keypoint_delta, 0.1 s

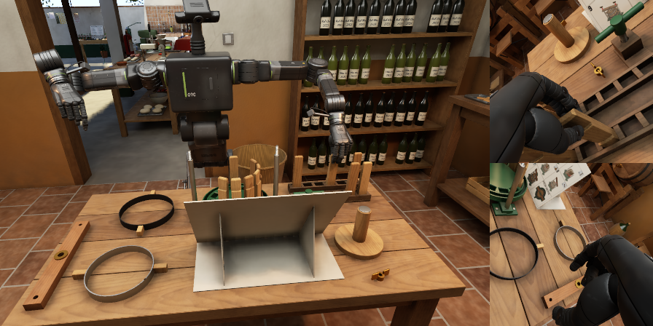R -561 318 942, 0 100 -1, 71 0 -70, 35, tips 14 12 124, 15 81 125, 7 44 74, -10 40 66, -22 39 60. L 349 519 1046, 0 100 0, -8 0 100, 6, tips 15 -36 124, 24 -58 125, 6 -57 125, -10 -40 63, -21 -39 57. Base. Camera 664, -1 45 89, 100 2 0

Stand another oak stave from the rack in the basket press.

R500500500503500497496500503t500500500i500500500m500500500r500499500l500500499 L500481499500501494499501507t503475489i498511496m500512494r500500498l500500498 B500500500
